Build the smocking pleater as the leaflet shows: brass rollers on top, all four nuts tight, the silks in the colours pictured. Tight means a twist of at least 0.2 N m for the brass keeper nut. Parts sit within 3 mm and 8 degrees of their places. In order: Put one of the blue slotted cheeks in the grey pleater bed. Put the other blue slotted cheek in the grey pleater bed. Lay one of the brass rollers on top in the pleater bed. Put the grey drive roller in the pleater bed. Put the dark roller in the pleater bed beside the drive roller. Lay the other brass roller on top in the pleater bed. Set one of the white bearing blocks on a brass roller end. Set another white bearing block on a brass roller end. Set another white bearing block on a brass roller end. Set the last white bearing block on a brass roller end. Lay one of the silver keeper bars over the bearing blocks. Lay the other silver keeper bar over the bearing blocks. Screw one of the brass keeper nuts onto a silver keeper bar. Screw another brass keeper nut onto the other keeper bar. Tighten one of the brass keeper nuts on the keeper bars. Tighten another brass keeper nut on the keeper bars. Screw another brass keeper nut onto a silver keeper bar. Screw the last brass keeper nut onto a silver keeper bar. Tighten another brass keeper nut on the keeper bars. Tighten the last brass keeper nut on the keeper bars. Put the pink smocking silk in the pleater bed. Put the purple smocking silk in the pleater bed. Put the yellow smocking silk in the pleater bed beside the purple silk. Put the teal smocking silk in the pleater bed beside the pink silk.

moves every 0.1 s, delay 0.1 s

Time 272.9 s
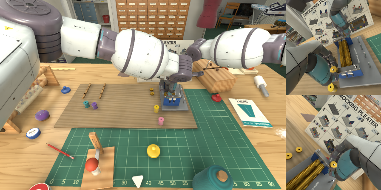C541 R552615429500600500468500595015t522538653i534574654m509574654e621526314 L533615387499600500523500403015t523462653i534426655m508428654e435520334 E500541

Rt503526491i498487496m500489495 L499500501500525499500t500474491i497516495m500509496
L500499500500525499500t500472490i497516494m500510495
L500500500500526499500e477500496
Ri497487495 L500500500500526499500
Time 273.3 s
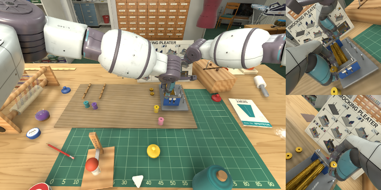C541 R552616430500600500468500595015t522538653i534574654m509574653e621526314 L533616388500600500488500401014t524462653i534426655m509428653e426520333 E500541

L500499500500526499500
L500499500500525499500e483500496
L501499500500525499500t494473490i497518493m499507496
L501499500500518499500
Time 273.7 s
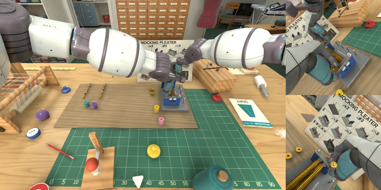C541 R552615429500600500468500595015t522538653i534573654m509574653e622526313 L532615387500600500455500410013t529461653i534424655m509431653e418519331 E500541

Lt493477492i497517494m500504498
R499500500500507500500 Lt496490497i499507498m501501499
R499500500500517500500 Lt501500500i500501500m501499500
R499500500500523500500 Li500499500
